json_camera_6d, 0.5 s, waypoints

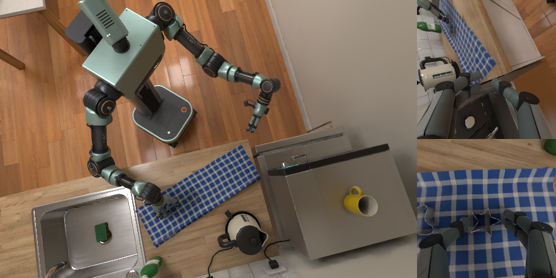R -199 366 1152, 22 57 79, -85 52 -14, 61, tips 0 -39 146, 12 38 147, -12 40 147. L 212 -54 1135, -28 78 55, 26 -49 83, 18, tips 0 18 146, 12 -17 147, -12 -17 147. Camera 1225, 0 -17 -99
{"right": {"position": [-0.199, 0.366, 1.152], "rotation": [0.486, 0.637, -0.598, -0.846, 0.516, -0.137], "gripper": 0.061, "thumb": [0.000, -0.039, 0.146], "index": [0.012, 0.038, 0.147], "middle": [-0.012, 0.040, 0.147]}, "left": {"position": [0.212, -0.054, 1.135], "rotation": [-0.923, -0.379, 0.068, 0.263, -0.491, 0.830], "gripper": 0.018, "thumb": [0.000, 0.018, 0.146], "index": [0.012, -0.017, 0.147], "middle": [-0.012, -0.017, 0.147]}}

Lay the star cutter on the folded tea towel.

{"right": {"position": [-0.199, 0.364, 1.143], "rotation": [0.486, 0.637, -0.598, -0.846, 0.516, -0.137], "gripper": 0.060, "thumb": [0.000, -0.040, 0.146], "index": [0.012, 0.038, 0.147], "middle": [-0.012, 0.039, 0.147]}, "left": {"position": [0.212, -0.054, 1.135], "rotation": [-0.923, -0.379, 0.068, 0.263, -0.491, 0.830], "gripper": 0.017, "thumb": [0.000, 0.018, 0.146], "index": [0.012, -0.017, 0.146], "middle": [-0.012, -0.017, 0.147]}}
